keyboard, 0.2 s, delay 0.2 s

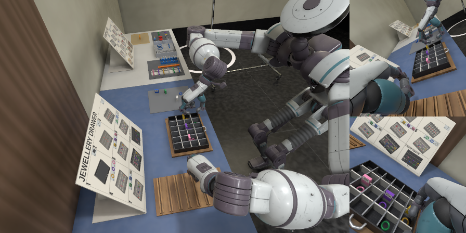R 56 693 775, 1 100 -4, -97 0 -25, 17, tips 24 32 133, 26 84 135, 9 54 93. L 46 651 374, -10 98 18, 51 20 -84, 0, tips 45 -96 117, 40 -136 150, 7 -50 80. Base. Camera 742, -4 68 73, 100 5 0

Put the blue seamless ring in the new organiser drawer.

R> a11 w45 x1
